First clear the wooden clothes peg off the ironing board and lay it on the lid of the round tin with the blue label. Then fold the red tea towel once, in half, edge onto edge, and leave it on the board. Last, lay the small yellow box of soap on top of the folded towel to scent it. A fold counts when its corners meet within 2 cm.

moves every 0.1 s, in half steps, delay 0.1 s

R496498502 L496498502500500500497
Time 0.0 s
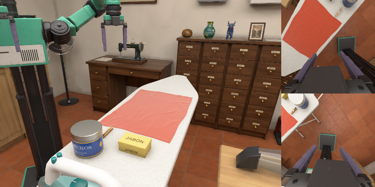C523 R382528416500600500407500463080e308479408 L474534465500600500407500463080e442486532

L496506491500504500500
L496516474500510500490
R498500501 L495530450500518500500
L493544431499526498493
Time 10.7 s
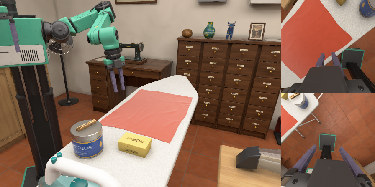C523 R382528416500600500407500463080e309479408 L480577449514599497417510445024e454491519

L520510570499464503500
L520508570500462504500
L520508570500462504500
L520510570499464503500
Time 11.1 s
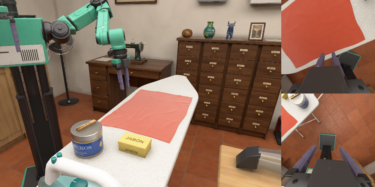C523 R382528416500600500407500463080e309479407 L485579464511599499435506424024e448485524

L520510570499464503500
L520510570499464503500
L519510568499464503500
L519510568499464503500
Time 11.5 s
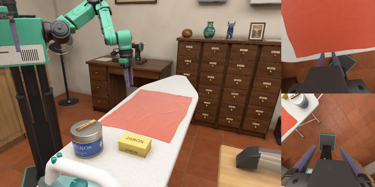C523 R382528416500600500407500463080e308479407 L491582481508600500461503408024e443482527

L520510570500464504500
L520510570500464504500
L519510568499464503500
L519510568499464503500
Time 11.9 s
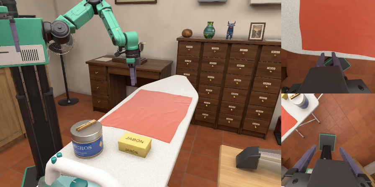C523 R382528416500600500407500463080e308479407 L495585493505600501484502401024e442482529

L520510570499464503500
L520510570499464503500
L519510568499464503500
L519510566499464503500
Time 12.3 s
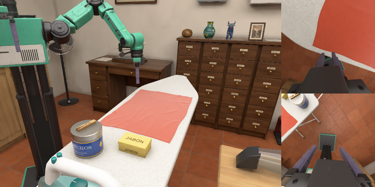C523 R382528416500600500407500463080e308479407 L500588510502600500514500401024e442484530

L518508564499466503500
L515508559499470503500
L511504543501478502500
L504502526501486502500
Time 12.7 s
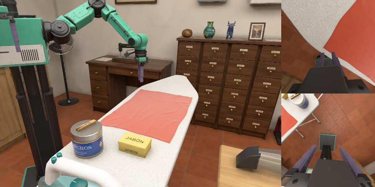C523 R382528416500600500407500463080e308479407 L503589520500600500532500405024e443487532

L501500513
hold
hold
hold
L498514501
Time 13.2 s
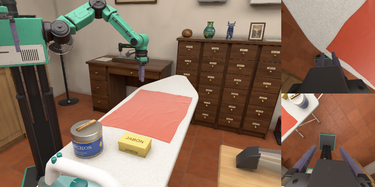C523 R382528416500600500407500463080e308479407 L504590521500600500535500406024e443487532

L500532500
L500544500
L500548500
L498544501
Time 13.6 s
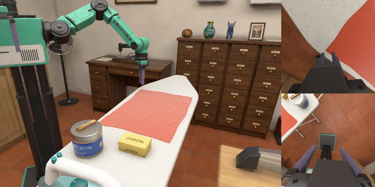C523 R382528416500600500407500463080e308479407 L504597521499600500535500406024e447491530

L498532501
L498524501
L496518502
L496510502
